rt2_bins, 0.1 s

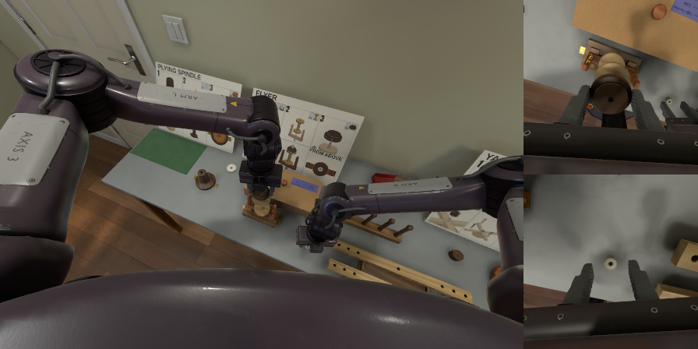R 306 -149 41, 0 0 -100, 0 -100 0, 44. L 421 21 194, 0 0 -100, -9 -100 0, 52. Base. Head 3 57. Camera 126 3 752, 54 3 -84, 5 -100 0

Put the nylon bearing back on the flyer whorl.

0 128 128 128 128 128 128 153 128 128 126 128 128 128 158 128 128 128 128 128
